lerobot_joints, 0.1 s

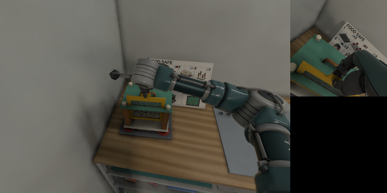R joints 78 31 -76 107 42 -95 79, 581 -38 296, 5 -2 -100, 98 -18 5, 1, tips 14 39 124, 23 55 125, 6 55 126, -10 43 56, -22 42 51. Torso joints 841. Base. Head -4 44. Camera 137 -8 716, 71 -5 -70, -6 -100 0
{"j1.pos": 77.6, "j2.pos": 31.2, "j3.pos": -75.7, "j4.pos": 107.0, "j5.pos": 41.9, "j6.pos": -94.9, "j7.pos": 78.5, "grip.pos": 1, "thumb_x.pos": 14.4, "thumb_y.pos": 39.3, "thumb_z.pos": 124.3, "index_x.pos": 22.9, "index_y.pos": 54.7, "index_z.pos": 125.4, "middle_x.pos": 6.2, "middle_y.pos": 54.9, "middle_z.pos": 125.6, "ring_x.pos": -10.0, "ring_y.pos": 43.4, "ring_z.pos": 55.8, "little_x.pos": -21.8, "little_y.pos": 41.6, "little_z.pos": 51.1, "t1.pos": 840.9, "forward.pos": 0.0, "left.pos": 0.0, "turn_left.pos": 0.0, "pan.pos": -3.7, "tilt.pos": 44.2}

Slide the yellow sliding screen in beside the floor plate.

{"j1.pos": 76.3, "j2.pos": 31.3, "j3.pos": -76.4, "j4.pos": 106.9, "j5.pos": 40.5, "j6.pos": -93.8, "j7.pos": 79.0, "grip.pos": 0, "thumb_x.pos": 15.9, "thumb_y.pos": 56.1, "thumb_z.pos": 117.7, "index_x.pos": 21.3, "index_y.pos": 45.8, "index_z.pos": 122.0, "middle_x.pos": 5.3, "middle_y.pos": 46.9, "middle_z.pos": 121.6, "ring_x.pos": -10.2, "ring_y.pos": 43.7, "ring_z.pos": 55.5, "little_x.pos": -21.2, "little_y.pos": 41.1, "little_z.pos": 51.4, "t1.pos": 840.8, "forward.pos": -0.1, "left.pos": 0.2, "turn_left.pos": 0.0, "pan.pos": -3.7, "tilt.pos": 44.2}
